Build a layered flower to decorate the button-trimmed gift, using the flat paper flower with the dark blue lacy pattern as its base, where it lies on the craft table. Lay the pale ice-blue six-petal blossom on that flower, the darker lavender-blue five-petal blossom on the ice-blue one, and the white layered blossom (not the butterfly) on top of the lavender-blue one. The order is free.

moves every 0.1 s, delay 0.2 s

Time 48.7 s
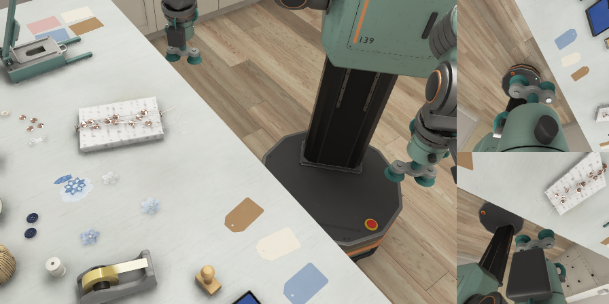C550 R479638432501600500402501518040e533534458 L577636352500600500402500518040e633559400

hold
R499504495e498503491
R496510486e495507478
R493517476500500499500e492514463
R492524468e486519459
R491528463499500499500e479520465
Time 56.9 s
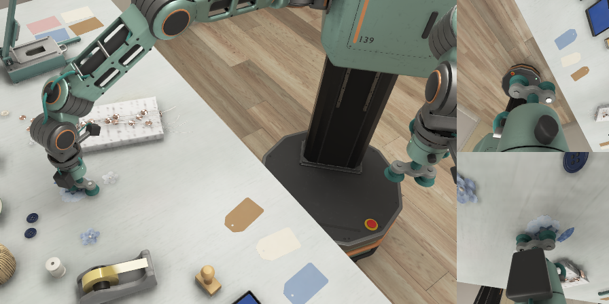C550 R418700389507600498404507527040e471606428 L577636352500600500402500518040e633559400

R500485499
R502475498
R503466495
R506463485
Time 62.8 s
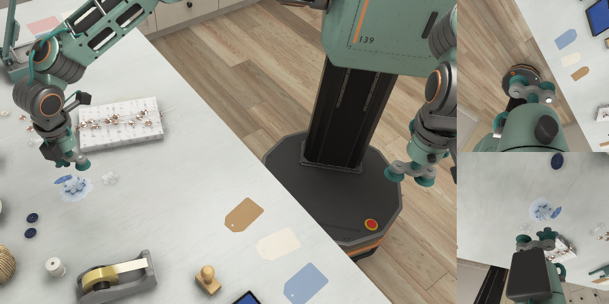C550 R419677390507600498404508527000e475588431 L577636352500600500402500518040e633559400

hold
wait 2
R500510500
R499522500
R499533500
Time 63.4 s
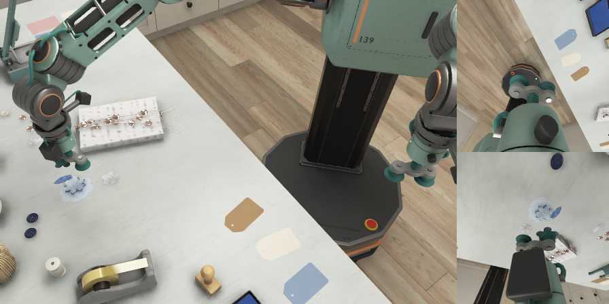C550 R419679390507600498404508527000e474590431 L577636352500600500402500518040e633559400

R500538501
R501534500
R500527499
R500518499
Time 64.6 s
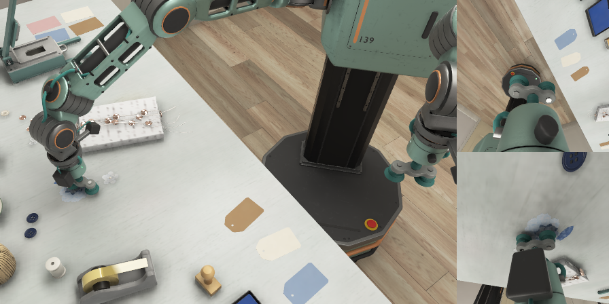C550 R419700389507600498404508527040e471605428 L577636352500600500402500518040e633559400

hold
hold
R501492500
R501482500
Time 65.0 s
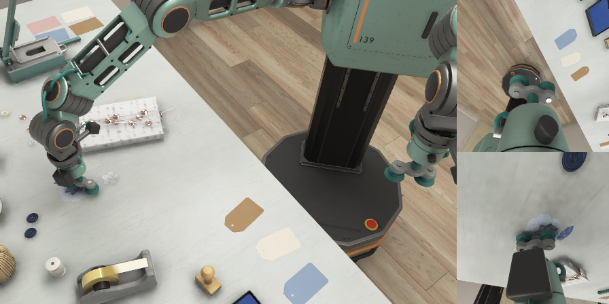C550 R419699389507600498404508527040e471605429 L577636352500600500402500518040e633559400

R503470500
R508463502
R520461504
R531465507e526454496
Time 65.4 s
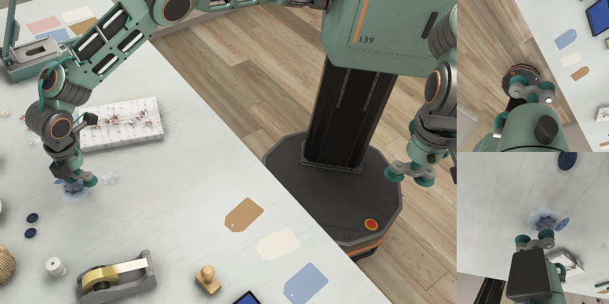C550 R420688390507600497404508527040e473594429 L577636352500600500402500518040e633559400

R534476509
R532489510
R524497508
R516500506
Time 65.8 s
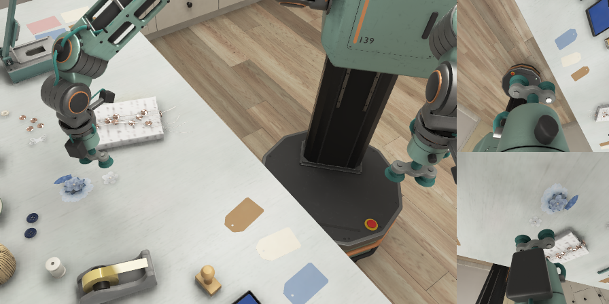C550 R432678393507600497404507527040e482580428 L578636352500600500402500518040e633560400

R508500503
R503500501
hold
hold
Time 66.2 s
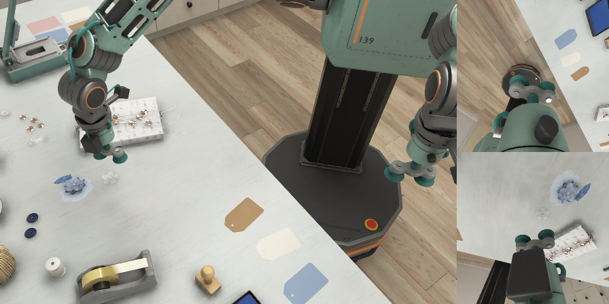C550 R438677395507600498404508527040e487574427 L577636352500600500402500518040e633559400

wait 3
R500512500
R499525501
R499535501
R499538500
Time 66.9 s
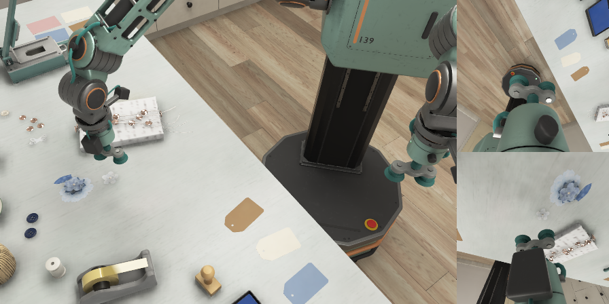C550 R438681395507600498404508527040e485578426 L578636352500600500402500518040e633559400

R500535500
R501528500
R503519501
R502511501
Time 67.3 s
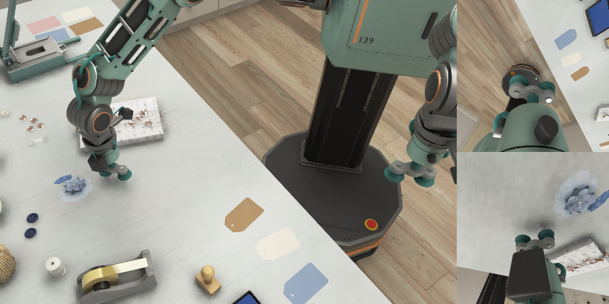C550 R438697395508600498404508527040e482589423 L577636352500600500402500518040e633559400

R501505501
hold
hold
R500500500500500500460
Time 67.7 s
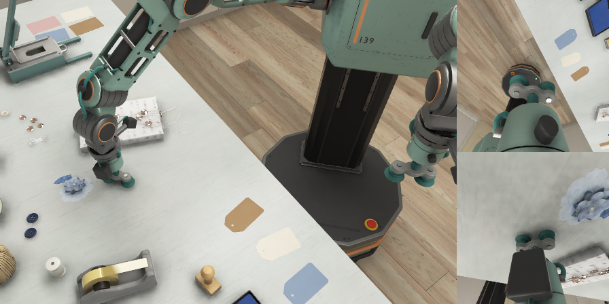C550 R438701395507600498404508527040e481591422 L577636352500600500402500518040e633559400

hold
hold
hold
hold
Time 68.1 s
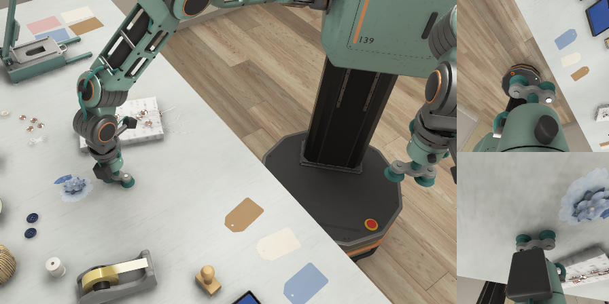C550 R438701395507600498404508527000e481591422 L577636352500600500402500518040e633559400

hold
hold
hold
R500493500
R500484500
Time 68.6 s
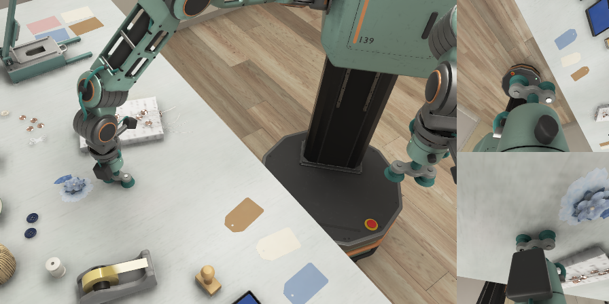C550 R438701395507600498404507527000e481591422 L577636352500600500402500518040e633559400

R499474501
R496467502
R492461499
R487460496
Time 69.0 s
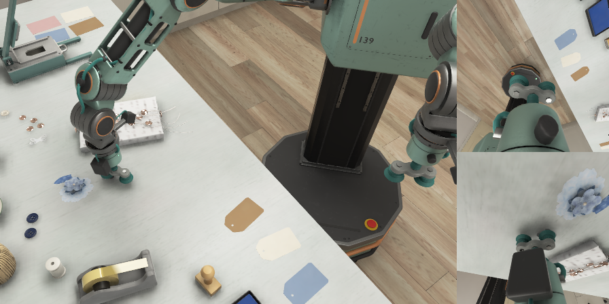C550 R438693396507600498404507527000e483583424 L577636352500600500402500518040e633559400

R477467492
R469477490
R469487490
R473495493
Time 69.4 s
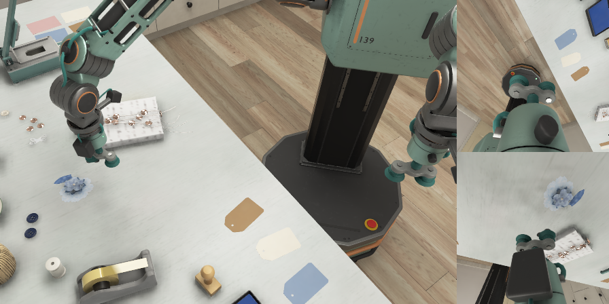C550 R430677393507600498404507527000e481581429 L578636352500600500402500518040e633559400

R480499495
R487499496
R494499498
hold
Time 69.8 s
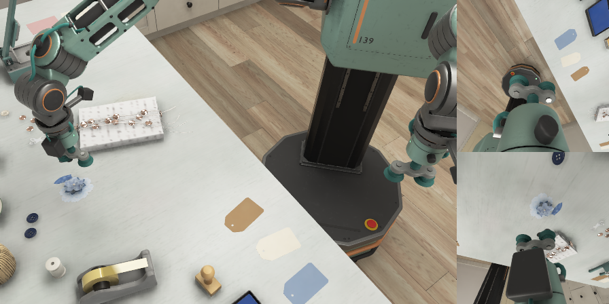C550 R419675390508600498404508527000e475588431 L577636352500600500402500518040e633559400

hold
R500500500
hold
hold
hold
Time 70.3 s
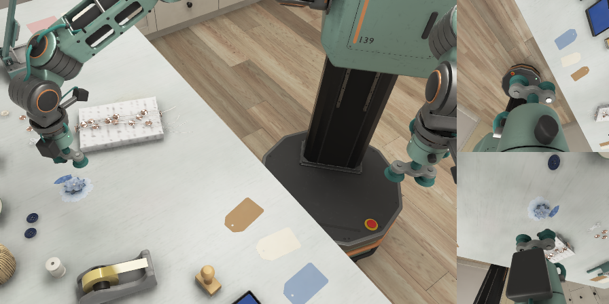C550 R418675390507600498404507527000e475588431 L577636352500600500402500518040e633559400

R501511500
R501524500
R501535500
R501540500
R501536500
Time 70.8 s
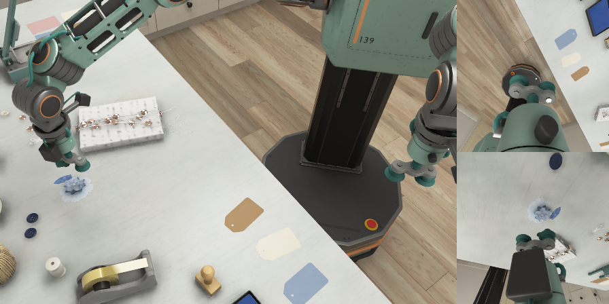C550 R418682390507600498404508527000e473594430 L577636352500600500402500518040e633559400

R501529500499500500500
R501519500
R501511501
hold
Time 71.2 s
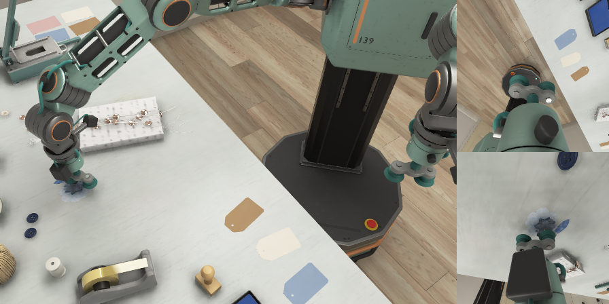C550 R419697390507600498404508527000e472603428 L577636352500600500402500518040e633559400

R500501500500500500530
hold
hold
hold
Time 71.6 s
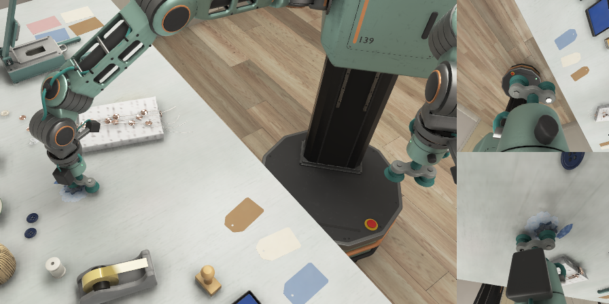C550 R419699390507600498404507527000e471604428 L577636352500600500402500518040e633559400

hold
hold
hold
hold
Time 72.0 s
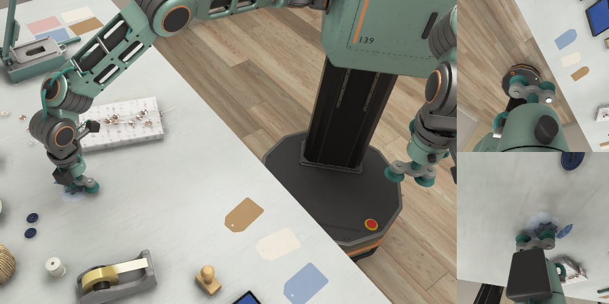C550 R419699390507600498404508527040e471604428 L577636352500600500402500518040e633559400

hold
R500492500
R500481500
R501470499
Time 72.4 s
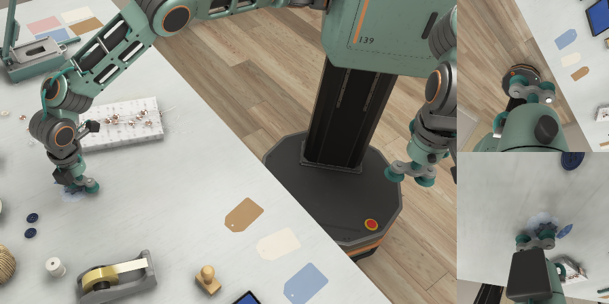C550 R419698390507600498404508527040e472603428 L577636352500600500402500518040e633559400

R504462498
R514458498
R525458498
R536463499
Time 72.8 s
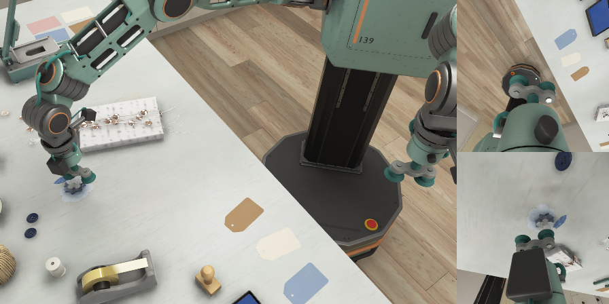C550 R420684389507600497404508527040e475590429 L577636352500600500402500518040e633559400

R541469500
R538477501
R532484500
R523489500
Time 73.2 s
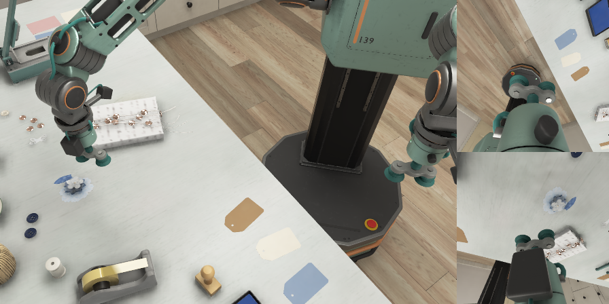C550 R435669389507600497404507527040e488572428 L577636352500600500402500518040e633559400

R515492499
R508495499
R503498500
hold
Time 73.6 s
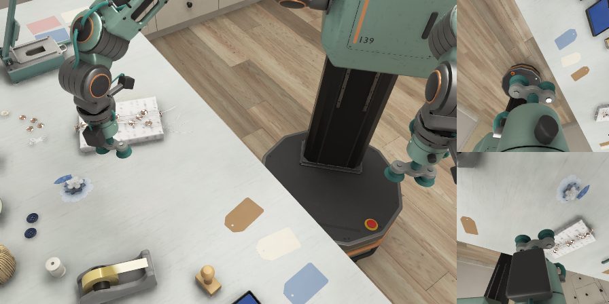C550 R444665389507600497404507527040e493566428 L577636352500600500402500518040e633559400

hold
hold
hold
hold
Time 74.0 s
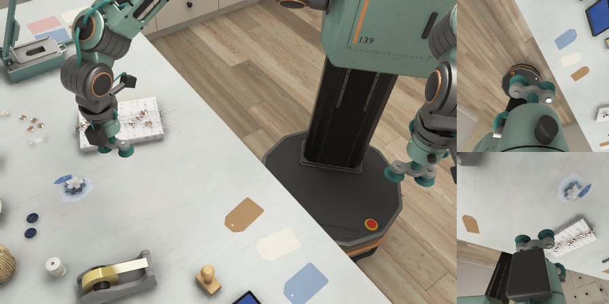C550 R444665389507600498404508527040e493566428 L577636352500600500402500518040e633559400

hold
hold
hold
hold
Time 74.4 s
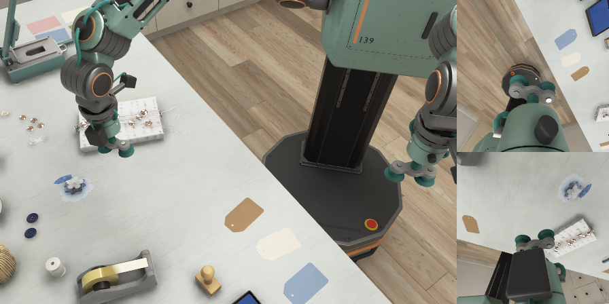C550 R444665389507600498404508527040e493566428 L577636352500600500402500518040e633559400

done
